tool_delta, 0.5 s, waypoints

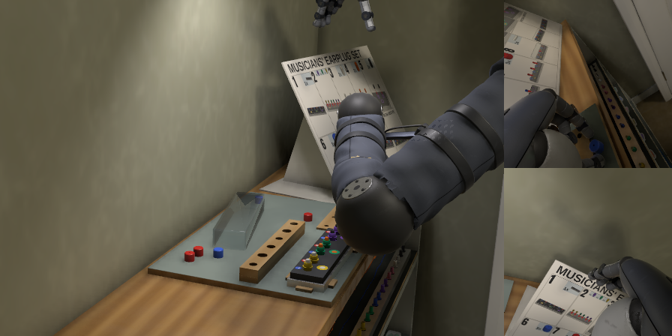R 174 102 1406, 0 100 0, -74 0 68, 96, tips 15 -12 123, 21 106 124, 4 106 125, -13 107 122, -28 104 102. L 228 415 1248, 2 100 5, -32 5 -94, 12, tips 15 -28 124, 15 -66 125, 6 -44 75, -10 -40 66, -21 -39 60. Camera 446, 1 27 96, 100 -3 0

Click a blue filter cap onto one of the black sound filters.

R500500500 L500500504500500500493t500495500i500505500m500500500r500500500l500500500
